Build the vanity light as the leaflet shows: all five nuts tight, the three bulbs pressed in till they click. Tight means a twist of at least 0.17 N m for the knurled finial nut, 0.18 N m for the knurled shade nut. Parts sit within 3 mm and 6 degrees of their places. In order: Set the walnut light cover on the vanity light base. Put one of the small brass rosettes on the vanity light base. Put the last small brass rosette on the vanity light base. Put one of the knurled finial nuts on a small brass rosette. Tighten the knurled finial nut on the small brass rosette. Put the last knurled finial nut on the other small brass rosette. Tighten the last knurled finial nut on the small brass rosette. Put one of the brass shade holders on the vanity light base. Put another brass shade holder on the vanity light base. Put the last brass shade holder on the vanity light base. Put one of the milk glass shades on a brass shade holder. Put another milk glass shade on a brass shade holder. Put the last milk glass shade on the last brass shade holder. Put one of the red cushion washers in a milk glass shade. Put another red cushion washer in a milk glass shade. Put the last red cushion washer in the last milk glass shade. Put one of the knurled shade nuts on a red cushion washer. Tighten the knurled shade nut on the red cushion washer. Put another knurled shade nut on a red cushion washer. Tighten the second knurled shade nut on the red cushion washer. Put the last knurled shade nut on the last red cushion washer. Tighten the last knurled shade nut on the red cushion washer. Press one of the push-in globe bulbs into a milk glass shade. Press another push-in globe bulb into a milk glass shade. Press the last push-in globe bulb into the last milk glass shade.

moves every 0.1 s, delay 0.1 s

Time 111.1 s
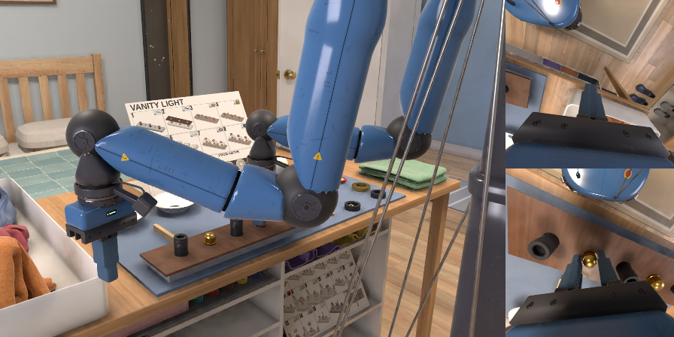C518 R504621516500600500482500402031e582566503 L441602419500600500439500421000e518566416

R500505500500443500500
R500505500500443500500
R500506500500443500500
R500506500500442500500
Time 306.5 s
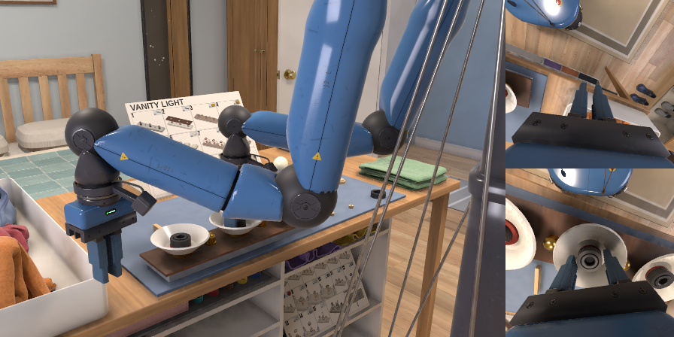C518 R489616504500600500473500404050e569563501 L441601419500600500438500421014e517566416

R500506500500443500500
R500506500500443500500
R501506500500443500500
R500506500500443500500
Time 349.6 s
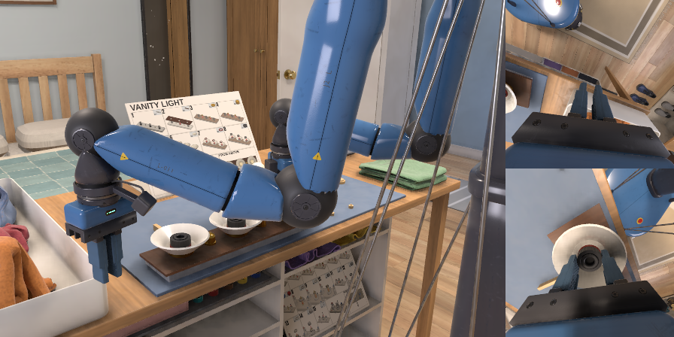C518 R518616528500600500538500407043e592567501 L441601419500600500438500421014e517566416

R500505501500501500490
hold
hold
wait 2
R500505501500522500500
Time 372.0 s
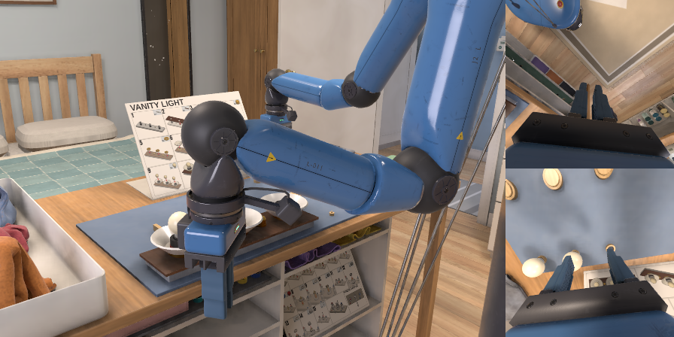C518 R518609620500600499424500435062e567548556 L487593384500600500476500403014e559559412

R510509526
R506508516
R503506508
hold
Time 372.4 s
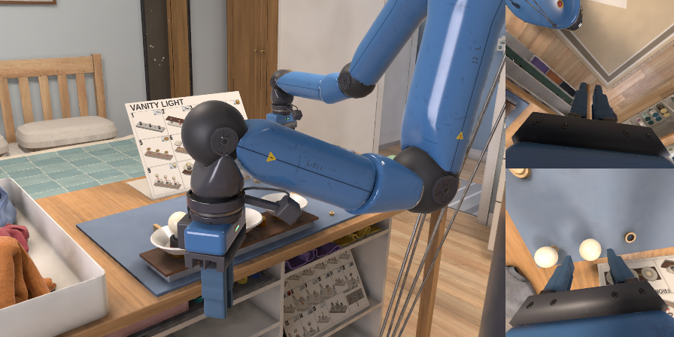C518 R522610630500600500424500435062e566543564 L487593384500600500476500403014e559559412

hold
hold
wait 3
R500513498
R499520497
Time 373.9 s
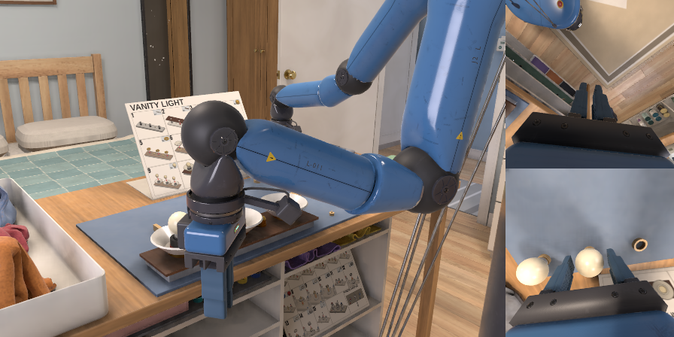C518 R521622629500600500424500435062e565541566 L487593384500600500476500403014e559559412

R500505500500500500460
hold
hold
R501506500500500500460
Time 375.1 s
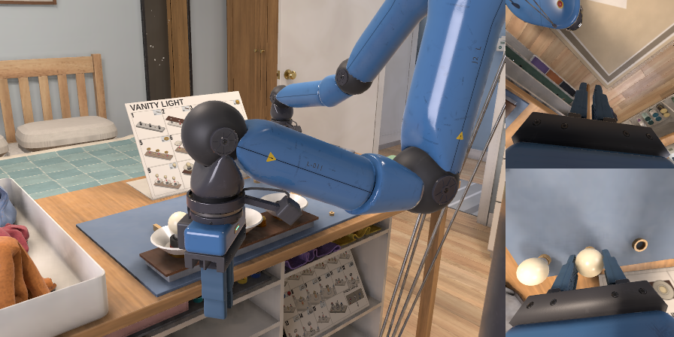C518 R522622629500600500424500435046e565541566 L487593384500600500476500403014e559559412

R499490499
R497480492
R495474482
R492480471
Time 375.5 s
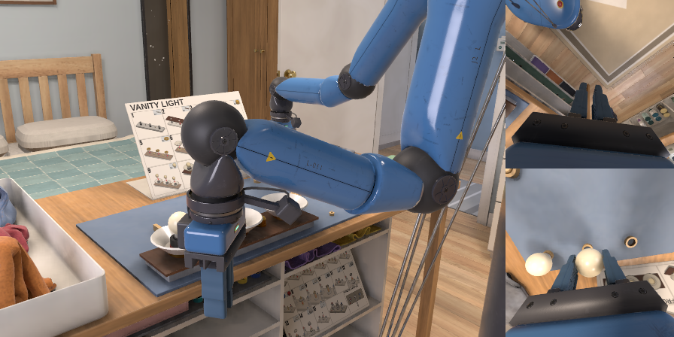C518 R520614627500600500424500435046e566543563 L487593384500600500476500403014e559559412

R488491460
R485498450
R483501444
R482503442
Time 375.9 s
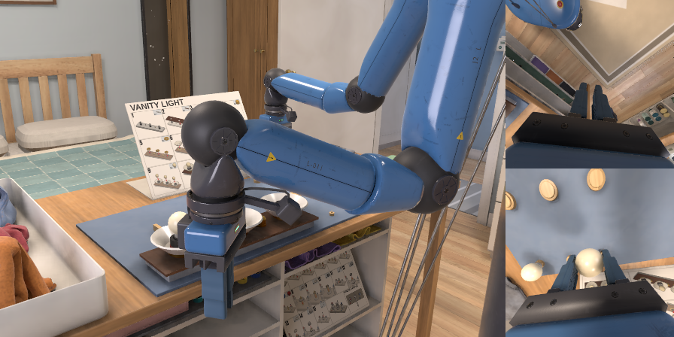C518 R515607608500600501424500435046e569550551 L488593384500600500476500403014e559559412

R482503442
R482502441
R482502441
R482502441
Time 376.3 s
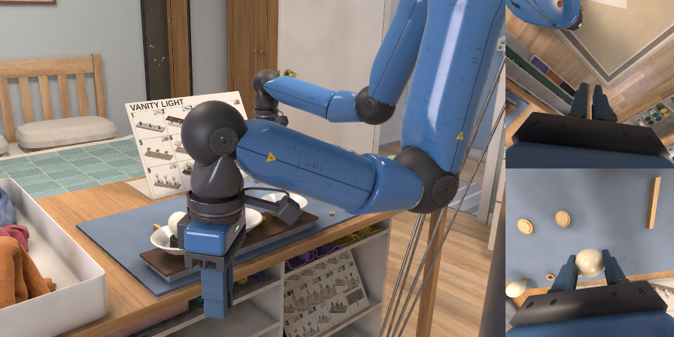C518 R507605582500600501424501435046e572555538 L487593384500600500476500403014e559559412

R483503441
R482503442
R482502442
R482502441
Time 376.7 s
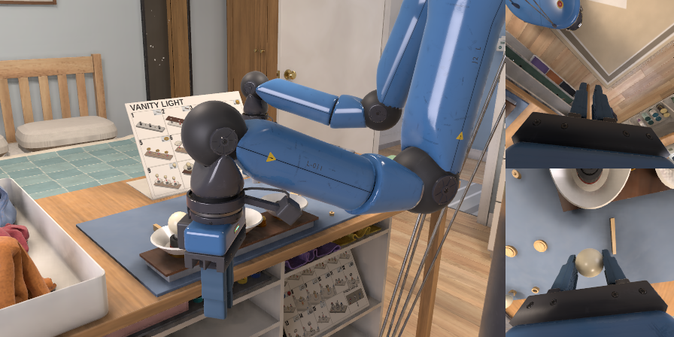C518 R499604556500600501424501435046e574556530 L487593384500600500476500403014e559559412

R482502441
R482502442
R482502443
R483502448
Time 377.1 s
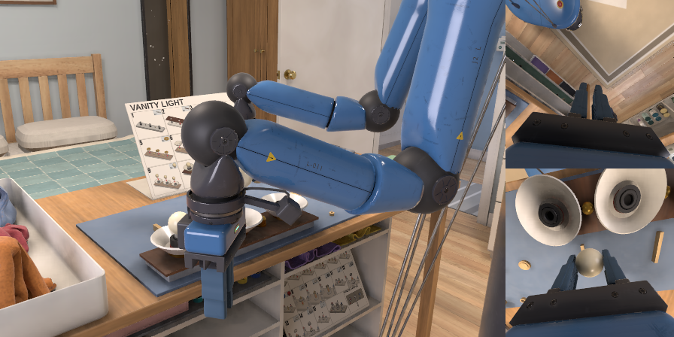C518 R491602530500600501424501435046e571556524 L487593384500600500476500403014e559559412

R486503456
R489504465
R492506474
R495510485
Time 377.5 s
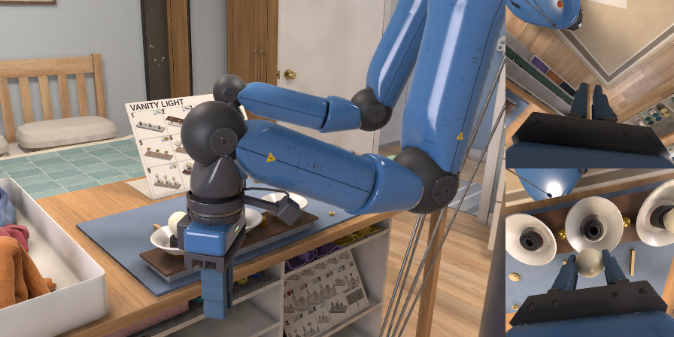C518 R485601512500600500424500435046e565554519 L487593384500600500476500403014e559559412

R498513494
R500510498
R500507499
hold
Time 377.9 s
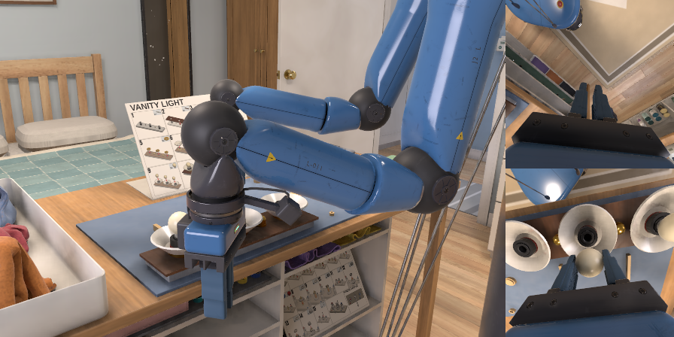C518 R485603509500600500424500435046e564553517 L487593384500600500476500403014e559559412

hold
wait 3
R505507495
R509509490
R510512488
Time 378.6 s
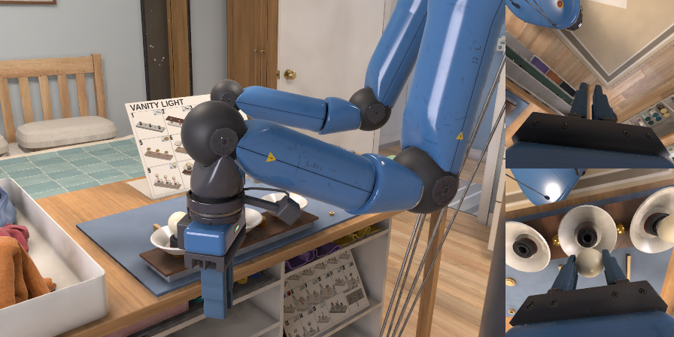C518 R485603508500600500424500435046e564554517 L487593384500600500476500403014e559559412

R509513489
R506514494
R502515499
R500515500
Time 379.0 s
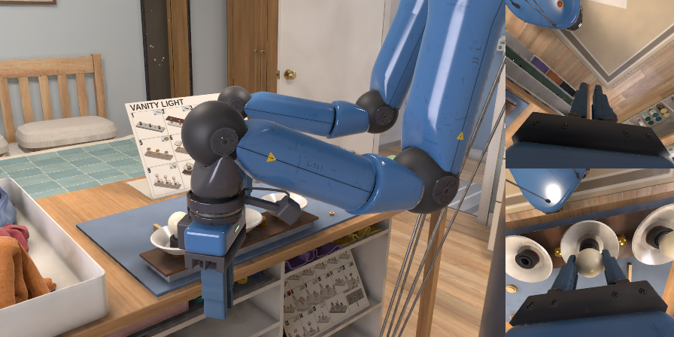C518 R489606504500600500424500435046e568555516 L488593384500600500476500403014e559559412

R500514500
R500510500
R500509500
hold
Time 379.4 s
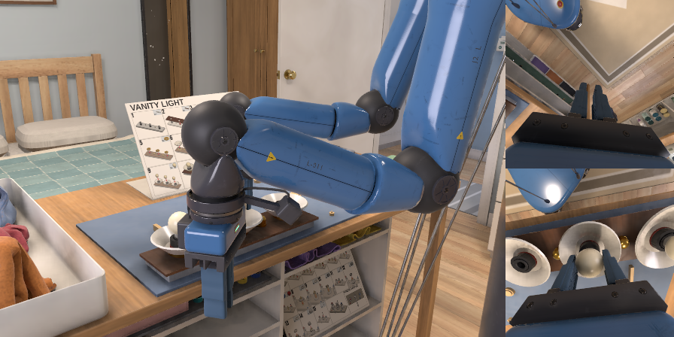C518 R489609504500600500424500435046e568555516 L488593384500600500476500403014e559559412

hold
R500506500
R500504500
hold
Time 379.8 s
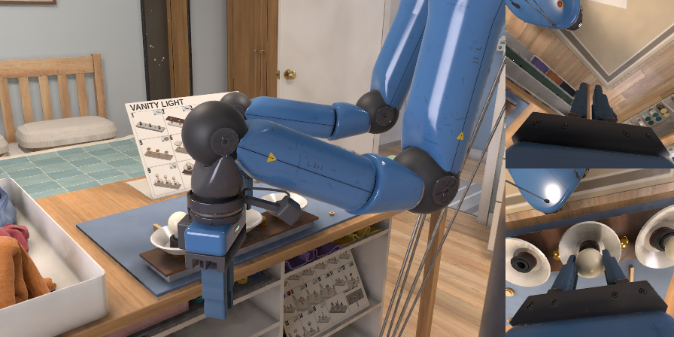C518 R489609504500600500424500435046e568555516 L488593384500600500476500403014e559559412

hold
hold
R500504500500500500516
hold
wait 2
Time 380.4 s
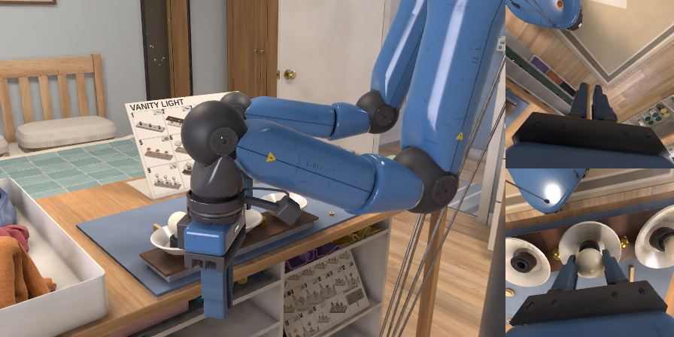C518 R489609504500600500424500435048e568555516 L487593384500600500476500403014e559559412

hold
hold
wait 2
R500499500
R501490500
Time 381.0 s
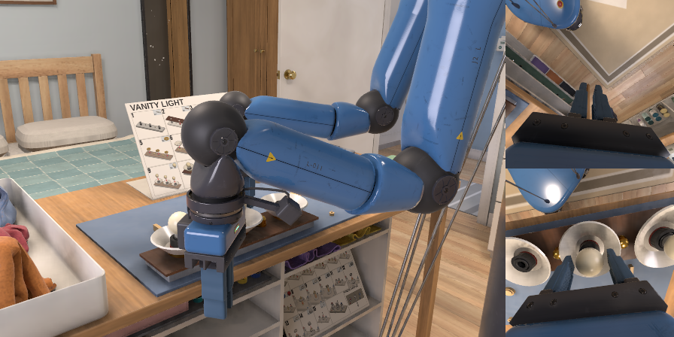C518 R489608504500600500424500435062e568555516 L487593384500600500476500403014e559559412

R501478502
R502471506
R506475517
R511485529
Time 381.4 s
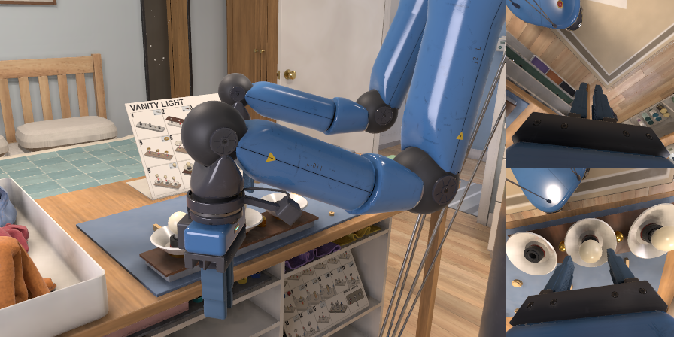C518 R489597505500600500424500435062e567555517 L487593384500600500476500403014e559559412

R515498539
R517508546
R519513551
R520514554
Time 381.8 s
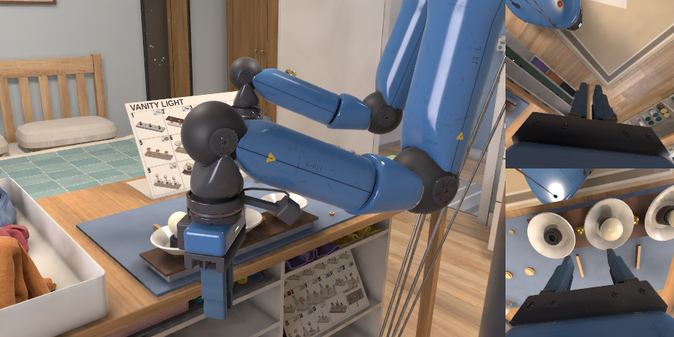C518 R495592522500600499424500435062e572556521 L487593384500600500476500403014e559559412

R521514556
R521514556
R520514556
R520514556
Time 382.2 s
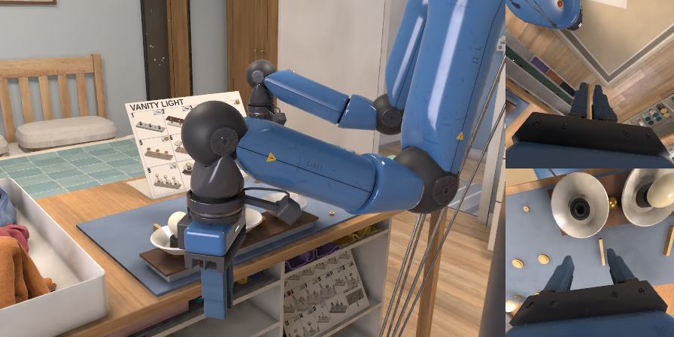C518 R504596546500600499424499435062e579558526 L488593384500600500476500403014e559559412

R520514556
R520514556
R521514556
R520513556
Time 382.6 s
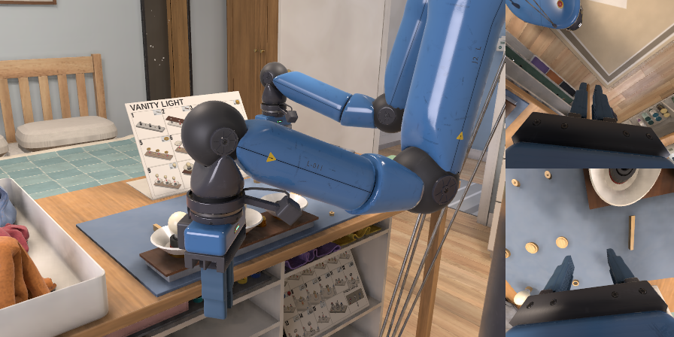C518 R513599571500600499424499435062e580558531 L487593384500600500476500403014e559559412

R520513557
R520514557
R520514557
R520513557
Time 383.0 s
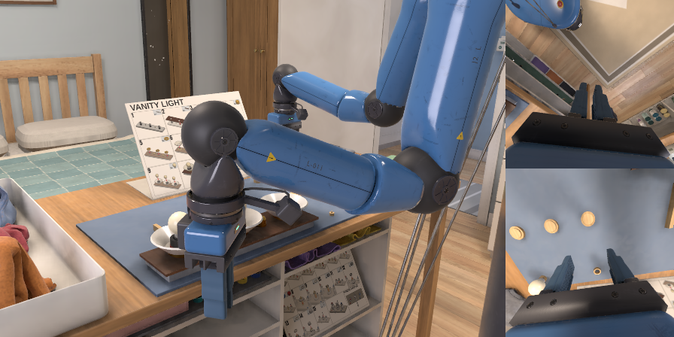C518 R523603596500600499424499435062e578556540 L487593384500600500476500403014e559559412

R520513556
R520513556
R520513556
R520513555
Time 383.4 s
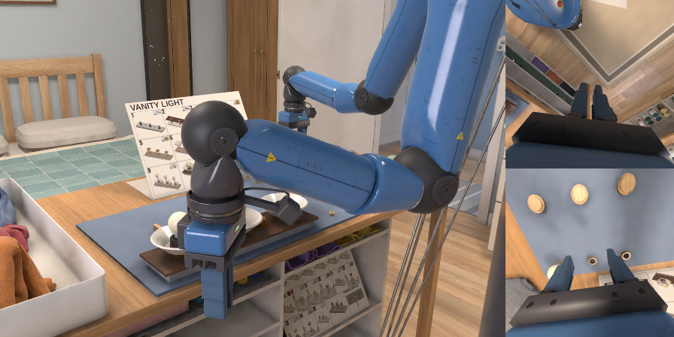C518 R532607621500600499424499435062e575551554 L487593384500600500476500403014e559559412

R517512548
R513510539
R509509527
R505507516
